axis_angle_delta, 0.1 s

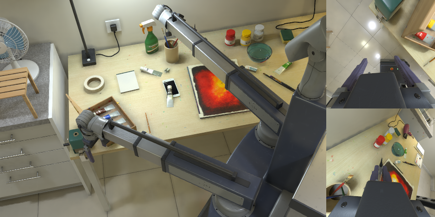R 698 -606 964, -48 -56 -68, -87 19 46, 11. L 670 232 887, 0 0 -100, 9 -100 0, 80. Camera -117 711 2222, 40 -49 -78, -82 -57 -7

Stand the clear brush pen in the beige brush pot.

right position: 4.6 2.8 2.6; rotation: -0.94 -0.34 -0.07 14.1; gripper: 0.9
